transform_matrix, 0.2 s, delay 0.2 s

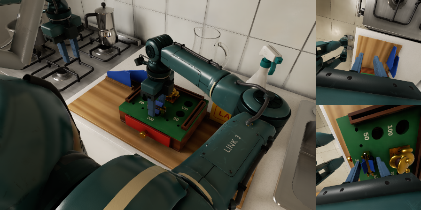R 450 3 1014, -5 0 -100, 100 0 -5, 46. L 404 314 1118, 0 0 -100, 100 0 0, 31. Base. Camera 18 -277 1515, 61 39 -69, 55 -83 2
right matrix: -0.001 0.999 -0.050 0.450 1.000 0.002 0.002 0.003 0.002 -0.050 -0.999 1.014; gripper: 0.046
left matrix: -0.002 1.000 0.002 0.404 1.000 0.002 0.003 0.314 0.003 0.002 -1.000 1.118; gripper: 0.031
base: 0.000 0.000 0.000

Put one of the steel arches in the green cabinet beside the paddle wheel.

right matrix: -0.001 0.999 -0.050 0.443 1.000 0.002 0.002 -0.011 0.002 -0.050 -0.999 1.053; gripper: 0.034
